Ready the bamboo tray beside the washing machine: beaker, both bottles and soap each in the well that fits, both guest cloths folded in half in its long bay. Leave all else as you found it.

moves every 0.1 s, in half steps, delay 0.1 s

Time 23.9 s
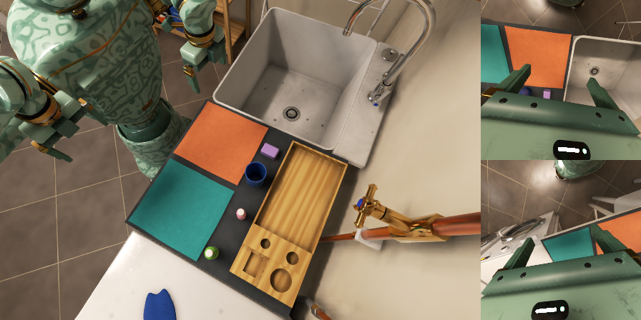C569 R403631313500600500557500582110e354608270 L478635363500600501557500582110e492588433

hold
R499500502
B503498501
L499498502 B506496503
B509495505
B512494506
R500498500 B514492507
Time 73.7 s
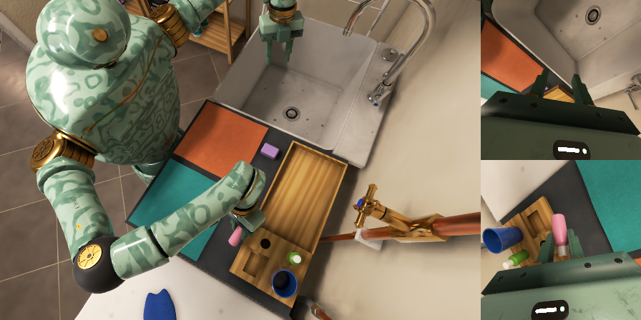C569 R502666259501594467436526572025e438611240 L528642381502598483599500514044e507617454

R533500489529536445500
R533498489529536445500
R534496487531538446500
R534494487531538446500
R534492487529536447500
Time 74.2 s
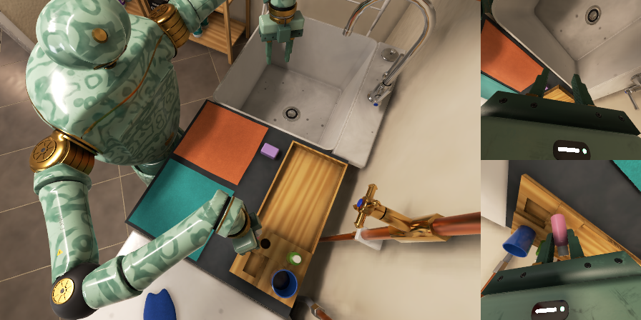C569 R511665256540591487479522595025e425621229 L528642381502598483599500514044e507617454

R533492486527536446500
R527494487528536449500
R524496490526532452500
R517510493517520468500
R509522496506508485500
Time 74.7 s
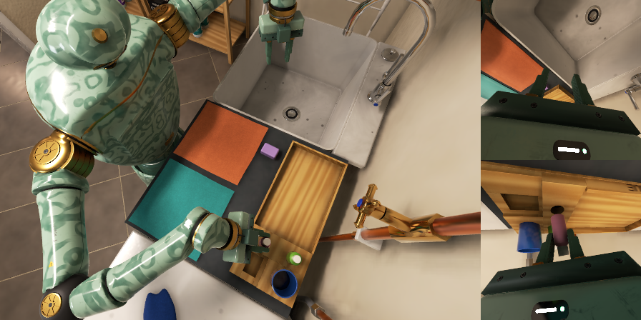C569 R518664253569572490512502599025e416629225 L528642381502598483599500514044e507617454

R504518497
R500506500500500500500
hold
hold
R499500502
R499504502
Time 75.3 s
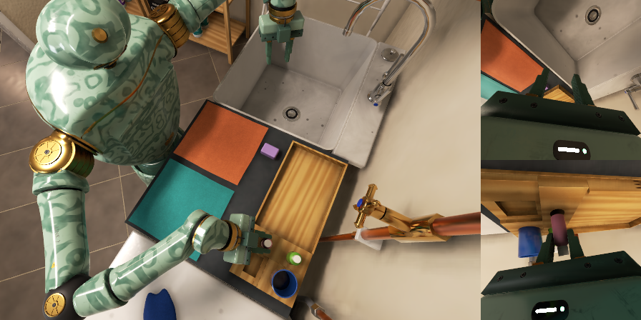C569 R519667252571569490514500599025e415632224 L528642381502598483599500514044e507617454

R498506504
R498508504
R499508502
R497508501
R498508499
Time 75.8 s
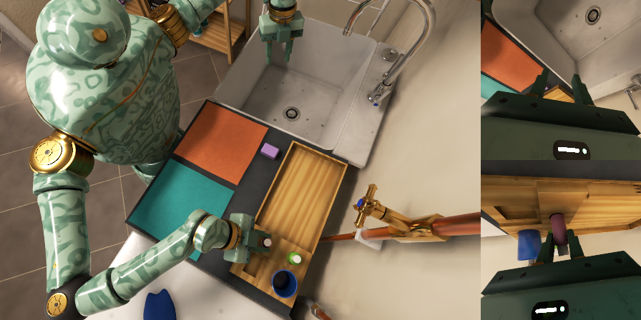C569 R519669253571569490514500599025e415633225 L528642381502598483599500514044e507617454

R498508499
R499510502
R499510502
R500508500
R498508499
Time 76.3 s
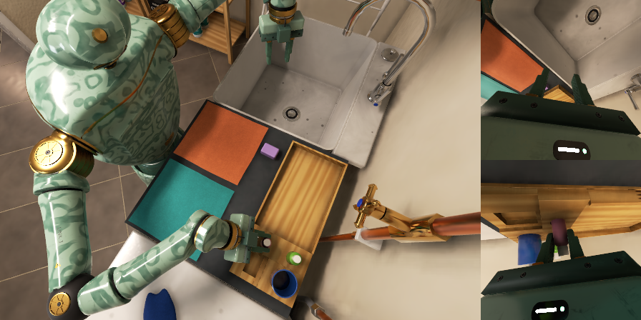C569 R519672253571570490514500599025e415635225 L528642381502598483599500514044e507617454

R497508501
hold
hold
R500500500500500500510
R500500500500500500509
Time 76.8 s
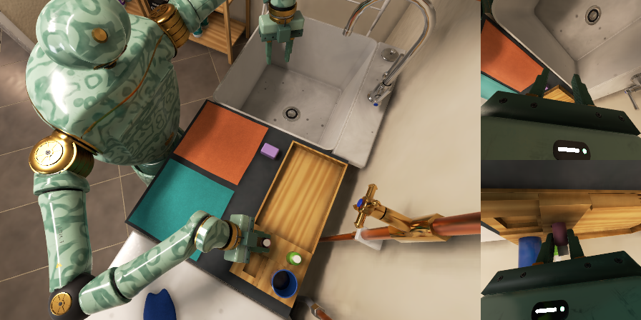C569 R519673252571569490514500599025e415636225 L528642381502598483599500514044e507617454

hold
hold
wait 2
R480480503
R465464511
R464460533502504508500
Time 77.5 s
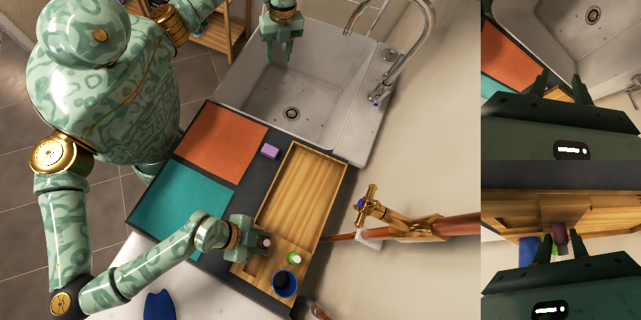C569 R516671253571569490514500599034e412634224 L528642381502598483599500514044e507617454

R479468555505508516500
R501482578508510523500e573458526
R515494594510512528528e595454538
R519496599511514531500e604454552
R519498599511514531500e602454564
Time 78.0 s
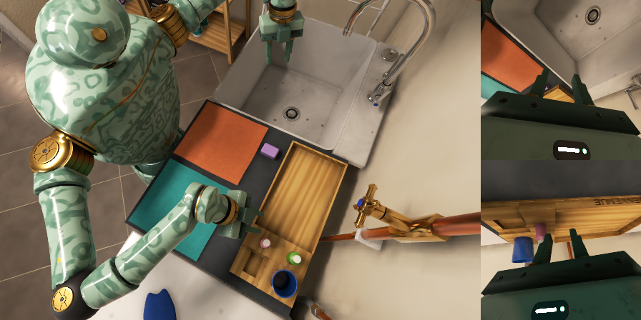C569 R514666271556582489523497597060e431624232 L528642381502598483599500514044e507617454

R521496600509512530500
R519496599509512530500
R519496599511514531500
R519496599512514529500
R519496599510512528500
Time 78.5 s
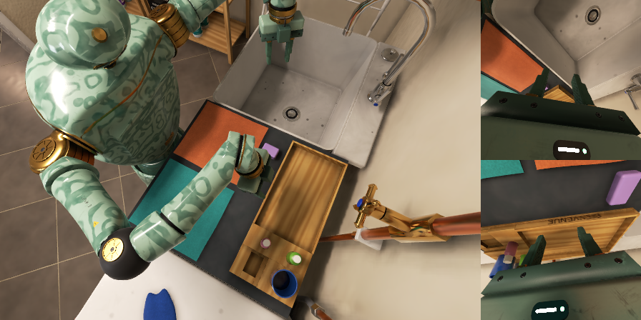C569 R519666296532594492535497594062e450615249 L528642381502598483599500514044e507617454

R519496599510512528500
R518496596510514528500
R516500588511514526500
R511510563508508518500
R506520535
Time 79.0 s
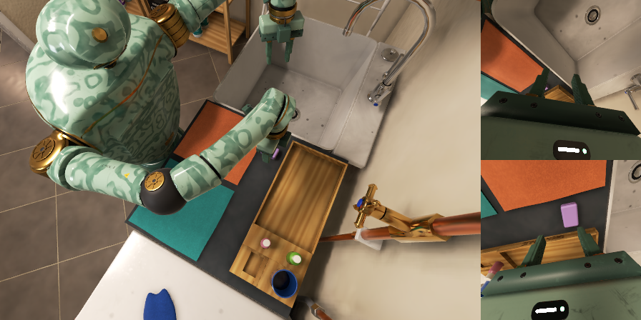C569 R524666324502600499547500588062e466613281 L528642381502598483599500514044e507617454

R502516513502502501500
hold
R500500500500500500500
hold
hold
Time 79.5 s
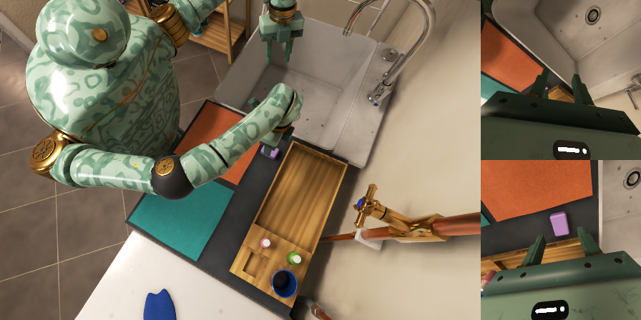C569 R525669327500600500548500588062e467615283 L528642381502598483599500514044e507617454

R496518500501500498492
R494536499
R496542500
R497538501
R497534501
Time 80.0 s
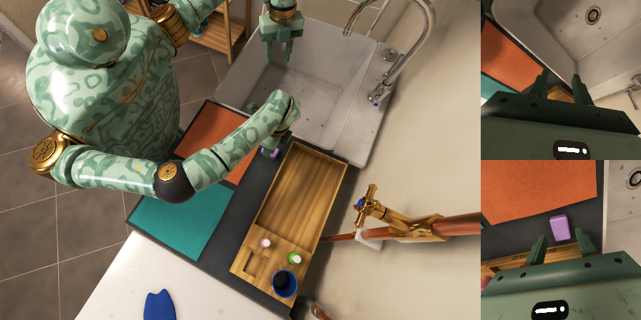C569 R524675327500600500548500588054e467618281 L528642381502598483599500514044e507617454

R498528499
R498516499
hold
hold
R499498502500500500475
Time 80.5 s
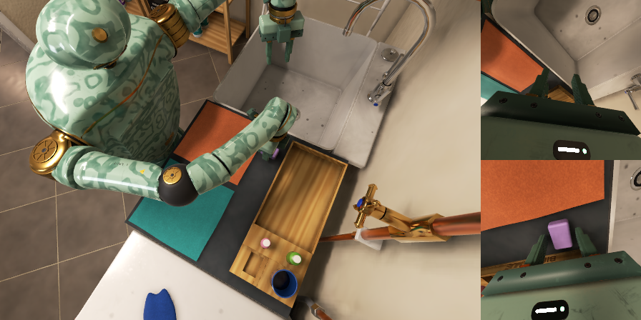C569 R524681326500600500548500588054e467622280 L528642381502598483599500514044e507617454

hold
hold
R498498499
hold
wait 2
R500472500
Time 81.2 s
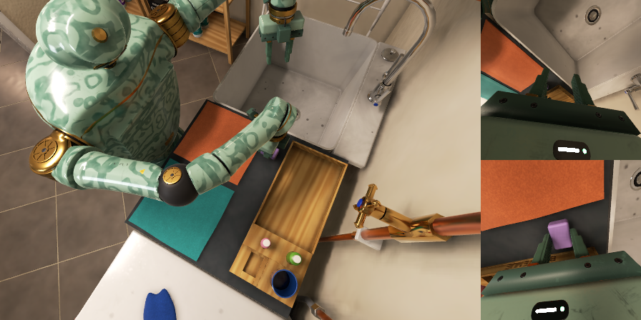C569 R524681327500600500548500588036e467621280 L528642381502598483599500514044e507617454

R497446496500498500500
R487440473500484500500
R478454445500468500500
R469474419499456502500
R465492406499448502500
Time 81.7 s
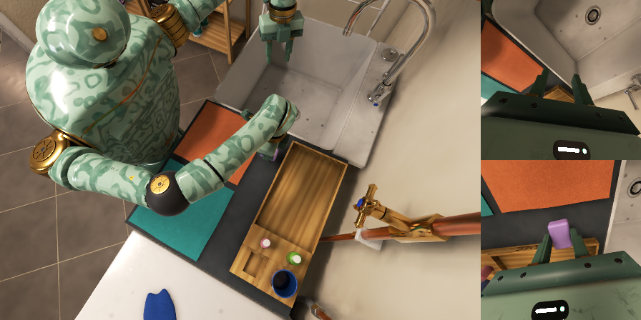C569 R521669318501600500533499594036e464616274 L528642381502598483599500514044e507617454

R462500402501444503500
R461500399501442503500
R461500399499442502500
R461502399499442502500
R460500401499444502500e447532437
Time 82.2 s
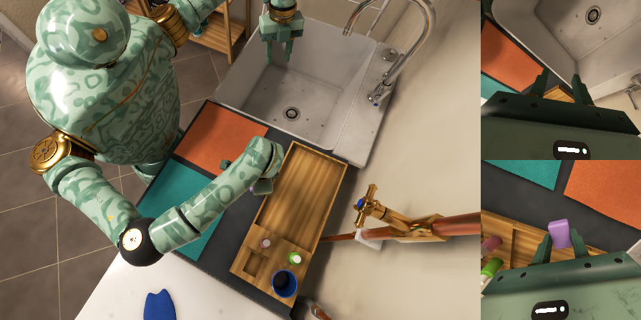C569 R512669292501600500482500598036e453620252 L528642381502598483599500514044e507617454

R460500401498444504500
R461500399498442504500
R461502399499442502500
R463502400501442503500
R467500401501442503500
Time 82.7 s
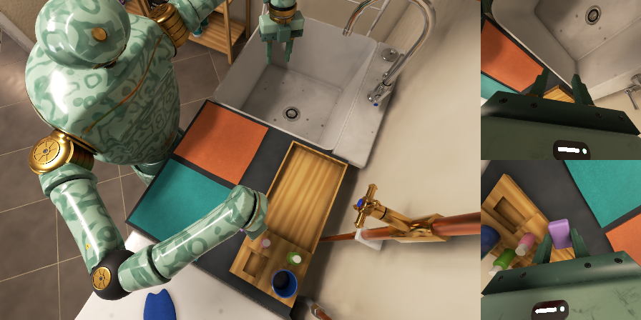C569 R502669265501600500434500575036e438628236 L528642381502598483599500514044e507617454

R482500404499448502500
R502502408498458499500
R533506427498476499500
R554510447e550518529
R545520472
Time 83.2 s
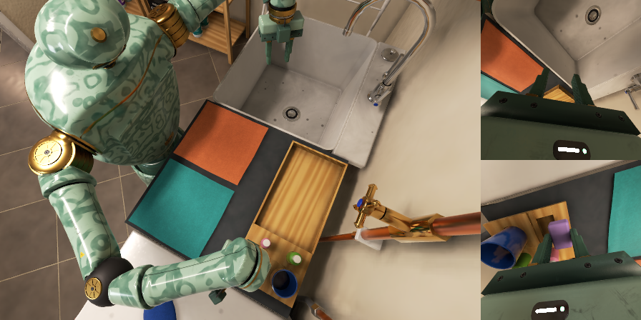C569 R506670240500600501412500547036e436634235 L528642381502598483599500514044e507617454

R522528489498500499500
R506518497
R502506501
hold
hold
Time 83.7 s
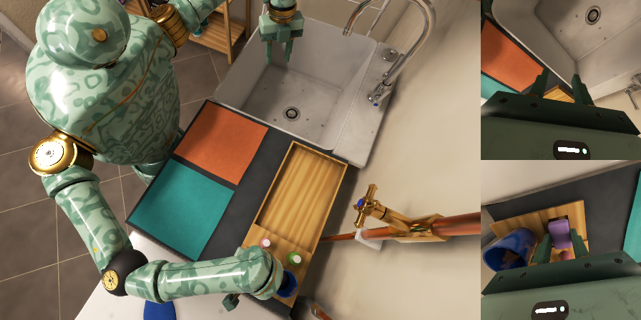C569 R509674239500600500412500547036e438637237 L528642381502598483599500514044e507617454

hold
R498502499
R500508500
R500510500
R500508500
R497508501
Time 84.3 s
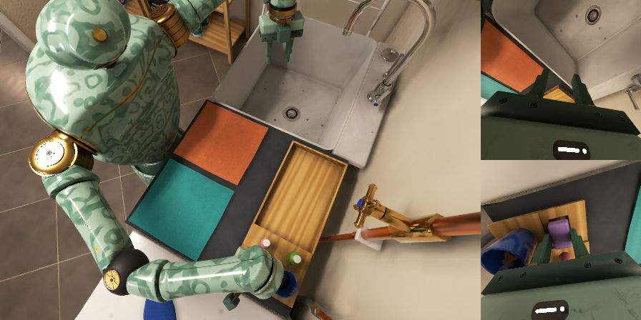C569 R509676239500600500412500547036e438638237 L528642381502598483599500514044e507617454

R497510501
R500510500
R500508500
R499508502
R497508501
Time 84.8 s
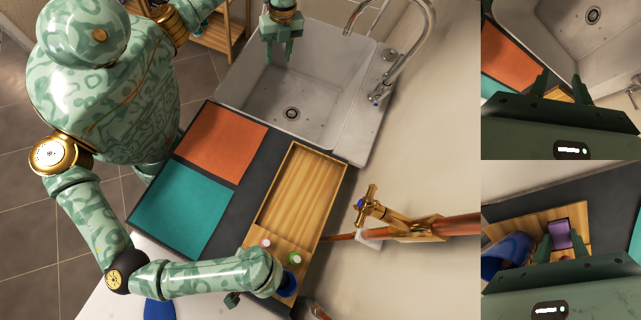C569 R509679239500600500412500547036e438640237 L528642381502598483599500514044e507617454

hold
hold
R500500500500500500500
hold
hold
hold
R500498500
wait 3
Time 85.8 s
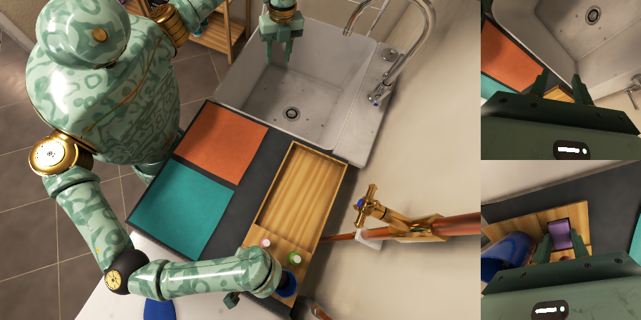C569 R509679239501600500412501547036e438641237 L528642381502598483599500514044e507617454

R500498500500500500510
R500500500500500500504
hold
hold
hold
R497498501
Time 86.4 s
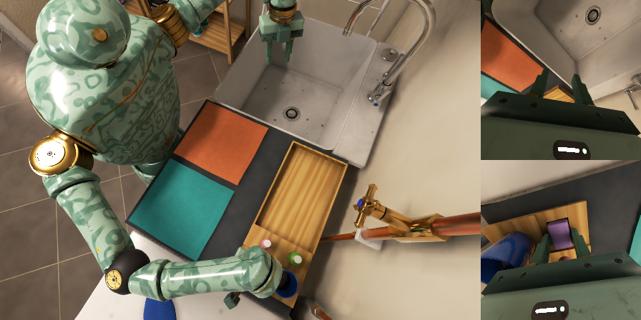C569 R509679239501600500412501547040e438641237 L528642381502598483599500514044e507617454

hold
hold
R499496502 L496500495
R499476502499500502500 L480508473503506499500
R495456502 L462518448503512499500
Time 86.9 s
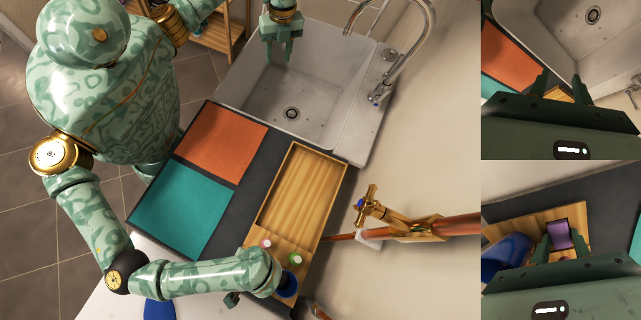C569 R509679239501600500412501547040e438640237 L528642381502598483599500514044e507617454

R475450509 L449524429503516499500
R450456521 L443524421504516500500
R427472529 L440524418505516498500
R412488537502502501505 L438528417505518498500
R406496540 L440528418504518500500
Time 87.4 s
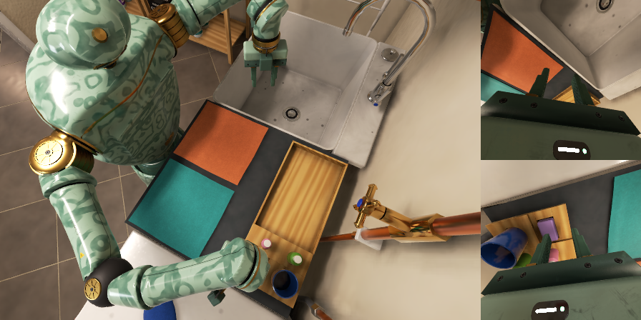C569 R500669242501600499412501547040e430634231 L515648362501599487600499501044e515615439

R406498540 L440528418503518499500
R407498541 L440526418503518499500
R406498543503500504500 L440526418503518499500
R405496542 L441528416504518500500e506506392
R406496540 L441528416504518500500e499512388
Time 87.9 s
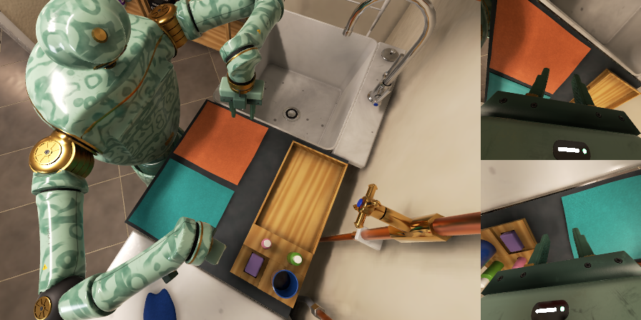C569 R475668253501600499412501547045e410631223 L500656340500600491599499484044e522613413

R408498539 L443528417504518497500e491516391
R416502538 L442528418503518499500
R437512528 L441526416503518499500
R462522516 L441528416503518499500
R483518507 L443528417503518499500
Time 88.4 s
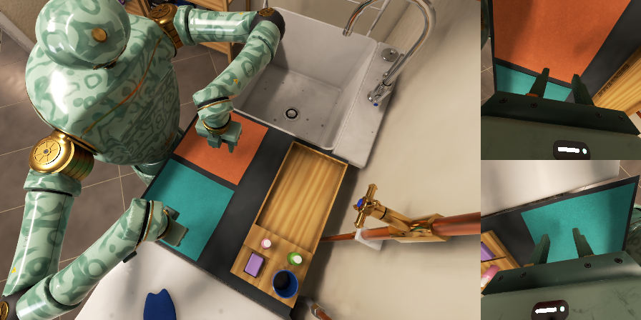C569 R452670262500600499412500547045e393630221 L482664315499600497594499465044e516617377

L444526418503518499500
L449524427503516499500e452524417
L458520439503512499500e457524436
L476512464501506498500
L492504489498502499500
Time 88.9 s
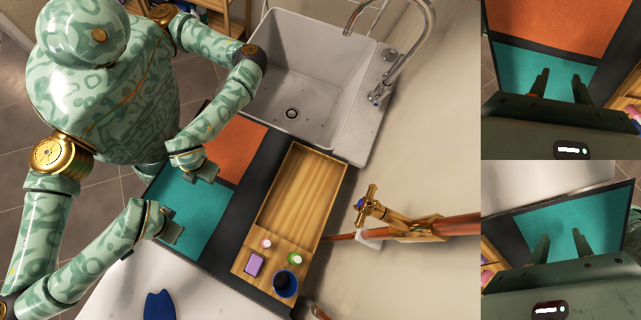C569 R451671262499600500412499547045e393630221 L469671296499600501588501453044e505621358

hold
R501498503500502500500
hold
hold
L500498500 B499500500
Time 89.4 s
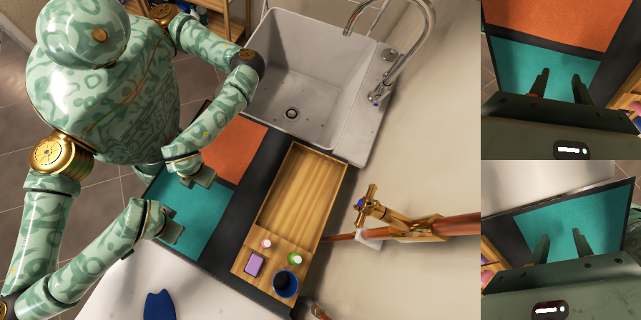C569 R451671262499600500412499548045e393630221 L469671295500600500588500452044e505622358

B494500500
B486500500
B485500500
B492500500
hold
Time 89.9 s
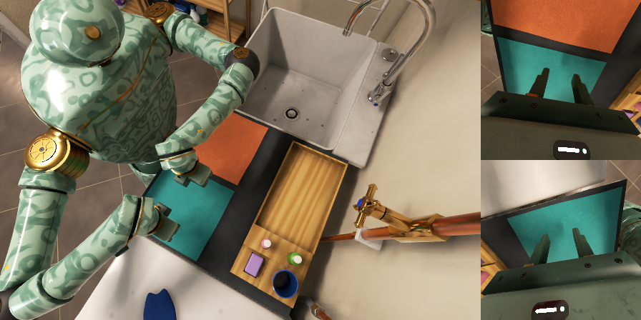C569 R446671265500600500412500548045e388630223 L464670298500600500588500452044e501621360

hold
hold
hold
hold
hold
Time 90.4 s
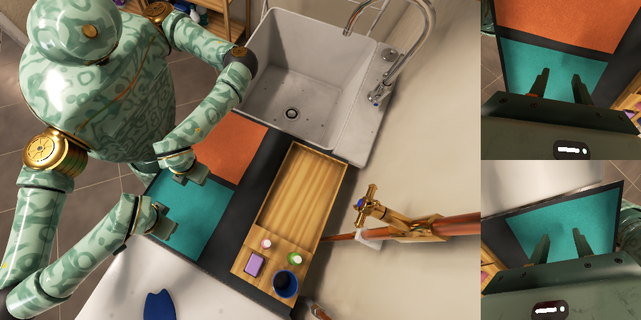C569 R446671265499600500412500548045e389630223 L464671298500600500588500452044e501621360

hold
hold
R496522498 L492522498
R496546495 L485546494
R494550494501498498500 L483552493
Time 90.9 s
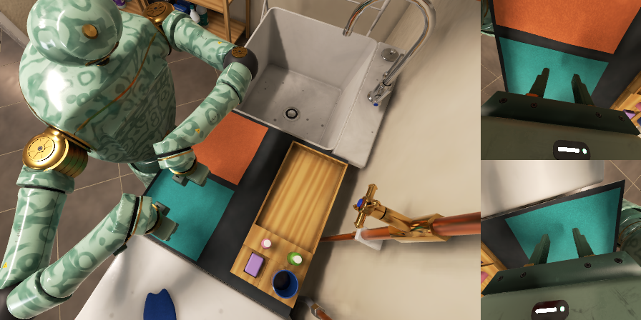C569 R446675264499600500412499548045e387633223 L464674297500600500588500452044e500625359

R495542497 L487544495
R496532498 L492534498
R498524499 L497524501
L500512500
R499504502 L500504500
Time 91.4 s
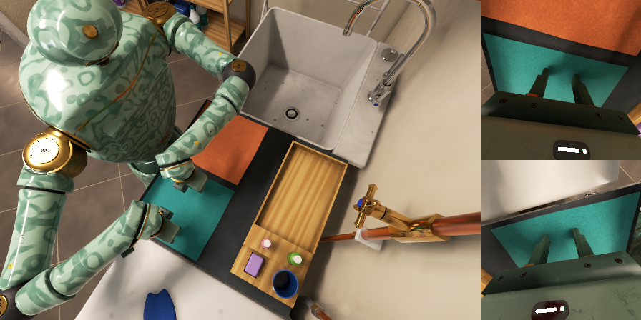C569 R446684263500600500412500547045e385636223 L461684296500600500588500452044e500630358

hold
hold
L499502502
L499506502
L500504500
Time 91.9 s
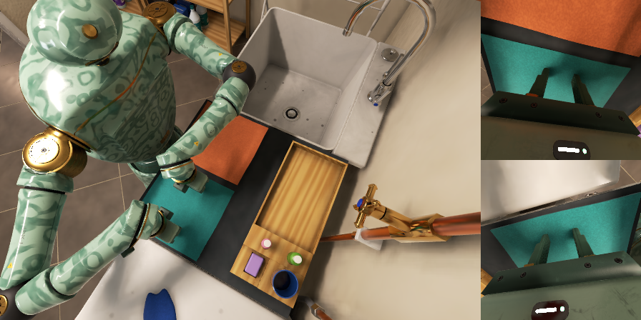C569 R446684263500600500412500547045e385636223 L461685296500600500588500452044e500631358

L500502500
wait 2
L500504500
R499504502500500500493 L500504500500500500493
L500504500
hold
R500502500501500503493 L500504500501500498493
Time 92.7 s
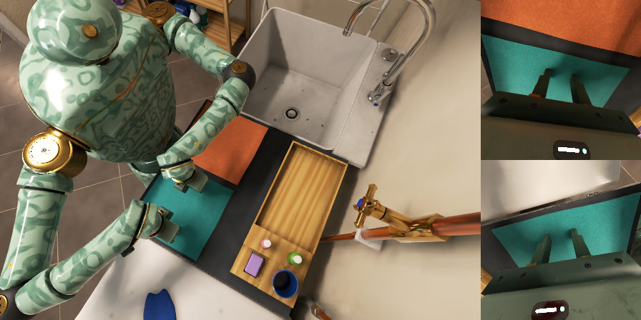C569 R446684263501600500412501547039e385636223 L461685296500600500588500452038e500631358

hold
R499504502500500500493 L500504500500500500493
hold
R497502501500500500493 L500504500500500500493
hold
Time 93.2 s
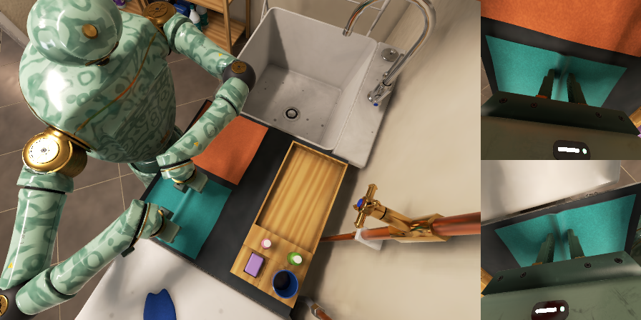C569 R446684263501600500412501548020e385636223 L461685296500600500588500452019e500631358

R497504501502500501493 L500504500500500500493
hold
R500504500499500502495 L500504500500500500495
hold
R500504500500500500497 L500504500500500500497
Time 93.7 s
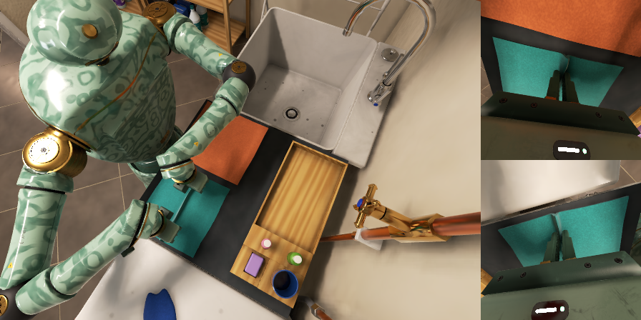C569 R446684264500600499412500548007e385636223 L461685296500600500588500452007e500631358

hold
hold
hold
R500504500502500501497 L500504500500500500497
L500504500500500500504
hold
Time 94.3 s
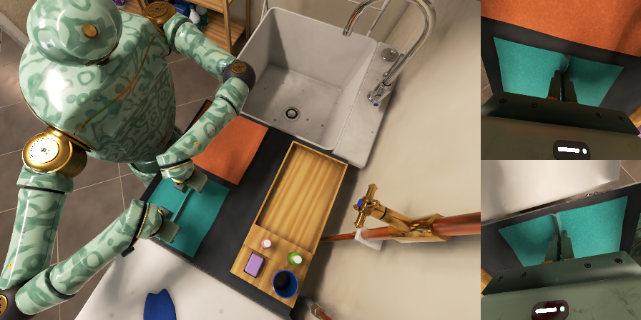C569 R446684264501600500412500548004e385636223 L461685296500600500588500452004e500631358

R500504500499500502504
hold
hold
R500478500500498500500 L502480501
R504452500 L506452501501498498500
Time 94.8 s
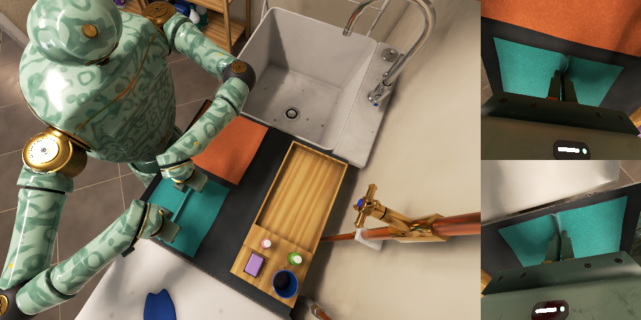C569 R446684264500600500412500548004e385636223 L461685296500600500588500452004e500631358

R520426502499500497500 L519426503500498496500e502452505
R535412503497500494500 L532412504498500495500e506444515
R546406504495500493500 L543404505497500494500e506434522
R553406506495500493500 L551402507495500493500
R564412512495500493500 L561412513496500491500
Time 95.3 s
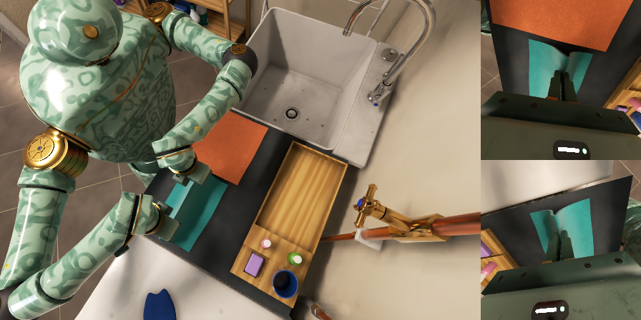C569 R452664264504600498412504547004e393627223 L468666297503600498588496453004e501618361

R577426517496500491500 L575426518496500491500
R592446523495500488500 L590446523495500488500
R601466527493498487500 L598464528493498487500
R606480530491498486500 L603478533493498487500
R605488532491500486500 L604486536495498488500e533518552
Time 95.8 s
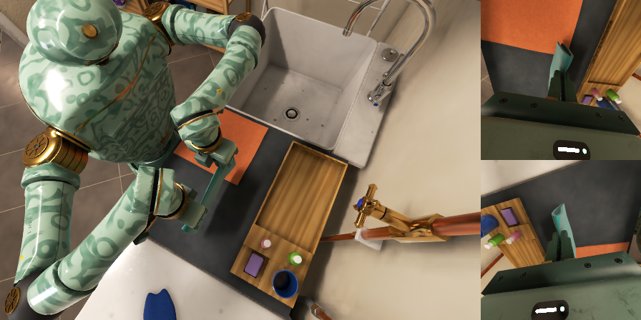C569 R474647269512599494412513546004e414616229 L489648302512599493588486454004e506607373

R607490533492500485500 L605490536495500488500
R608490531492498485500 L606488535494500485500
R607490528493498487500e580516554 L605488532494498485500
R607492526491500486500e577522560 L605490529493498487500
R606496514492500485500 L604494518493500487500
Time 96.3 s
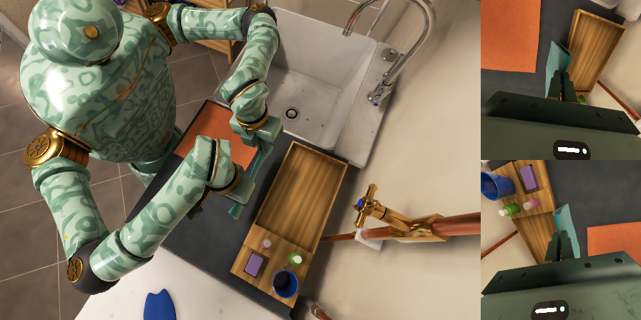C569 R503644278522597489414525544004e437616243 L518645311523597488586474455004e514613386

R605500500491498484500 L603498503494500485500
R598506483491500484500 L598502487493498483500
R591510470491500484500 L591506474493498483500
R585512460492500482500 L585510464492500485500
R584512454492500482500 L582512458491500484500
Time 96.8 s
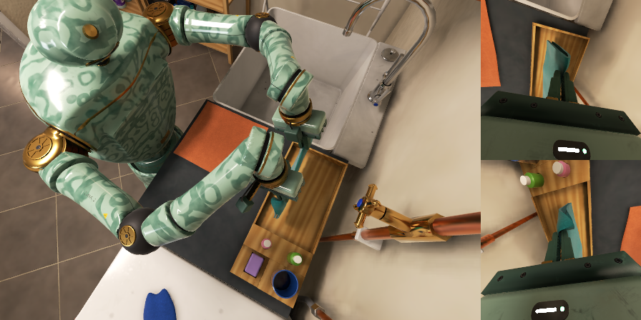C569 R530644278533593483417537542004e452623258 L545645311534593483582462458004e515621386

R580514452489500483500 L580512457492500482500
R574518456490500485500 L576516461492500482500
R552532467493500487500 L552528471493500487500
R524544481494500490500 L526540485496500491500
R499550493 L501546498
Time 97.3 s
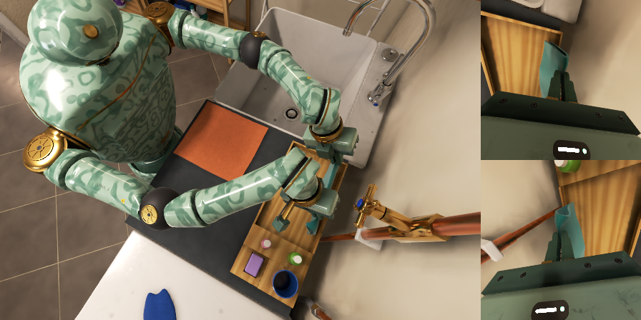C569 R550649269544587478423549540004e458626269 L565651301544587477577451460004e511625376

R483550502 L483548507498500495500
R473550508496500495500 L473548513497500494500
R468550512495500493500 L469546515497500494500
R466546513495502493500 L465544518495500493500
R463544514495502493500 L463544518496500491500
